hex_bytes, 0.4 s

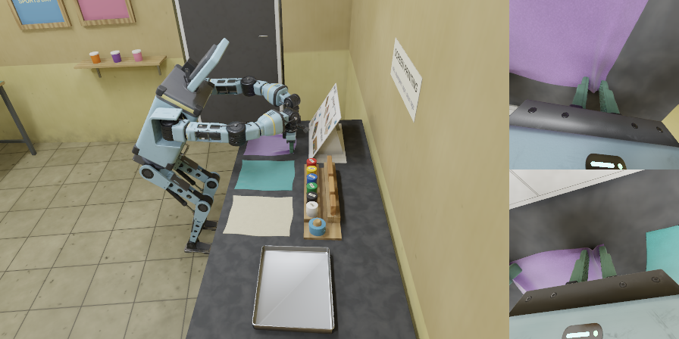R 110 1099 1711, 0 100 0, -12 0 -99, 21. L 134 1099 1879, 0 100 0, 12 0 99, 21. Base. Camera 1112, -5 58 81, 100 9 0

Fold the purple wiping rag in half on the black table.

7FF7D180080D803806DDE8007D38007F9809808E05800800800
